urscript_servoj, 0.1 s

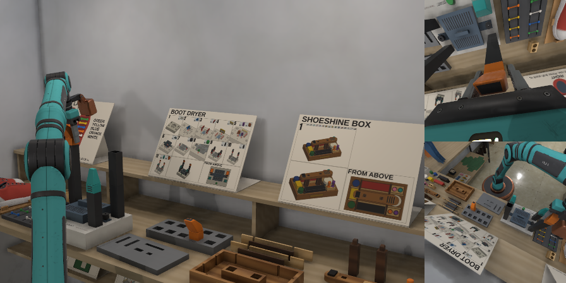R joints -29 25 51 -9 96 46, 817 379 1115, 20 -7 -98, 32 95 0, 55. Camera -790 -626 1461, 95 25 -19, 26 -97 0
servoj([-0.5051, 0.4297, 0.8953, -0.1565, 1.6693, 0.8072])
rq_move(127)

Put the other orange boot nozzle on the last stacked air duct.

servoj([-0.5048, 0.4363, 0.8736, -0.1567, 1.6842, 0.8044])
